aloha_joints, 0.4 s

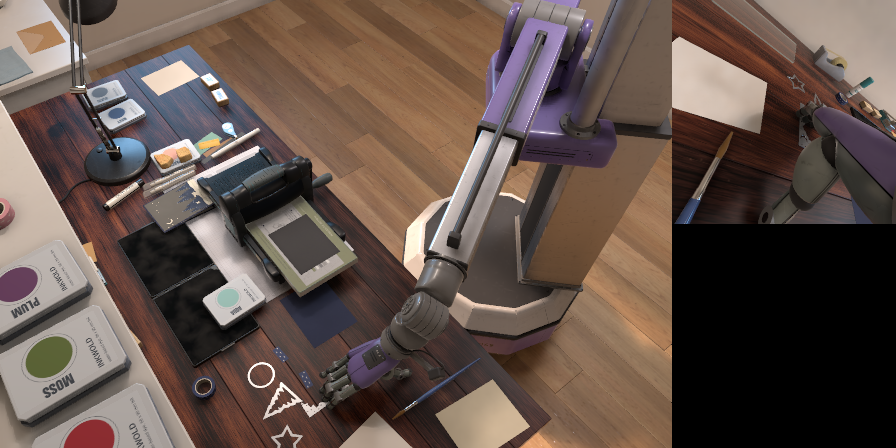R joints -73 80 275 -28 -55 54, 354 779 -7, -2 -1 -100, 86 51 -2, 93, tips 14 -37 105, 21 131 99, 4 133 102, -13 132 99, -32 124 77. Torso joints 580. Camera 339 1228 1084, 10 -61 -78, -99 -16 -1
[-1.270, 1.394, 0.275, -0.496, -0.965, 0.936, 1.00, 0.014, -0.037, 0.105, 0.021, 0.131, 0.099, 0.004, 0.133, 0.102, -0.013, 0.132, 0.099, -0.032, 0.124, 0.077, 0.580]

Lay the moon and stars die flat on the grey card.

[-1.275, 1.396, 0.270, -0.488, -0.979, 0.932, 1.00, 0.015, -0.037, 0.105, 0.021, 0.130, 0.099, 0.004, 0.131, 0.104, -0.013, 0.133, 0.099, -0.032, 0.124, 0.077, 0.580]
